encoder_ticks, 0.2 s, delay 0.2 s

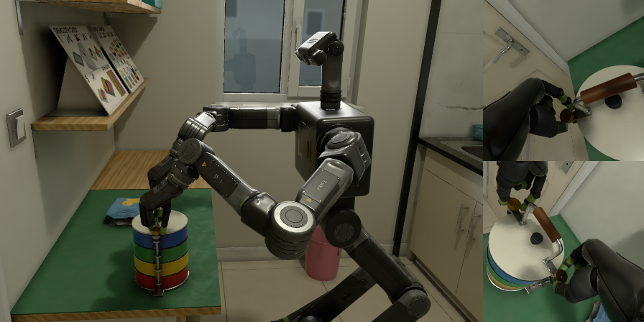R joints 91 11 -86 89 58 -71 56, 525 88 200, 0 0 -100, 90 43 0, 10, tips 15 30 124, 15 65 125, 7 45 63, -10 43 56, -22 42 51. L joints 66 49 -52 109 45 -92 57, 532 261 201, 0 0 -100, -98 -21 0, 4, tips 3 -32 125, 29 -57 125, 7 -45 70, -10 -41 63, -22 -41 57. Torso joints 269. Base. Camera 432 1233 700, -11 -94 -31, -99 11 3
3086,2168,1071,3055,2704,1236,2690,10,15,30,124,15,65,125,7,45,63,-10,43,56,-22,42,51,2795,2611,1460,3287,2563,1003,2693,4,3,-32,125,29,-57,125,7,-45,70,-10,-41,63,-22,-41,57,269,0,0,2048

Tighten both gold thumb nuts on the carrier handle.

3087,2169,1072,3057,2704,1235,2691,0,16,39,122,17,54,123,7,45,63,-10,44,55,-21,41,52,2794,2613,1461,3287,2563,1006,2690,17,9,-24,124,21,-68,125,7,-45,70,-10,-41,63,-21,-41,56,269,0,0,2048
